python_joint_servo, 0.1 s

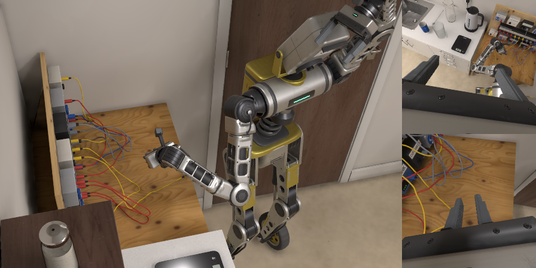R joints 29 13 94 129 -82 -97 29, -88 -493 172, -76 3 -65, -7 99 13, 24. L joints 155 1 -85 37 -22 93 -25, 273 -103 735, 4 -74 -67, -99 6 -12, 110. Torso joints 474. Base. Camera 1101 -1117 1646, -57 40 -71, 54 84 5
right.servo_j([0.509, 0.225, 1.637, 2.258, -1.430, -1.696, 0.515])
right.gripper.move(0.024)
left.servo_j([2.706, 0.015, -1.490, 0.654, -0.384, 1.616, -0.432])
left.gripper.move(0.110)
torso.move(0.474)
base.move(0.000, 0.000, 0.000)

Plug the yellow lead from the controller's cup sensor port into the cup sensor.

right.servo_j([0.641, 0.205, 1.701, 2.212, -1.587, -1.694, 0.774])
left.servo_j([2.705, 0.019, -1.489, 0.660, -0.384, 1.613, -0.431])
